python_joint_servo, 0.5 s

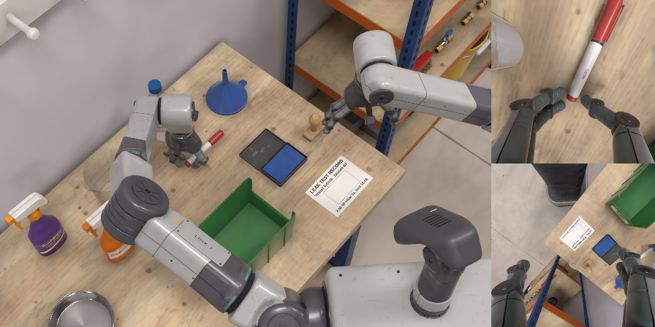R joints 106 10 -67 95 102 -114 -1, 487 53 1205, 0 0 -100, 0 100 0, 126, tips 0 -75 146, 12 74 147, -12 74 147. L joints -47 128 23 78 -58 61 -111, 577 455 922, 0 0 -100, -43 -90 0, 21, tips 0 20 145, 12 -19 146, -12 -19 146. Torso joints 255. Camera -355 321 2529, 50 -1 -87, -5 -100 -2
right.servo_j([1.851, 0.168, -1.166, 1.649, 1.782, -1.983, -0.013])
right.gripper.move(0.126)
right.move_thumb(0.000, -0.075, 0.146)
right.move_index(0.012, 0.074, 0.147)
right.move_middle(-0.012, 0.074, 0.147)
left.servo_j([-0.825, 2.232, 0.399, 1.366, -1.011, 1.071, -1.934])
left.gripper.move(0.021)
left.move_thumb(0.000, 0.020, 0.145)
left.move_index(0.012, -0.019, 0.146)
left.move_middle(-0.012, -0.019, 0.146)
torso.move(0.255)

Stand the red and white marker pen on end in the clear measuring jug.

right.servo_j([1.852, 0.168, -1.165, 1.648, 1.782, -1.983, -0.013])
left.servo_j([-0.833, 2.231, 0.398, 1.367, -1.012, 1.060, -1.934])
left.gripper.move(0.014)
left.move_thumb(0.000, 0.016, 0.146)
left.move_index(0.012, -0.014, 0.147)
left.move_middle(-0.012, -0.014, 0.147)
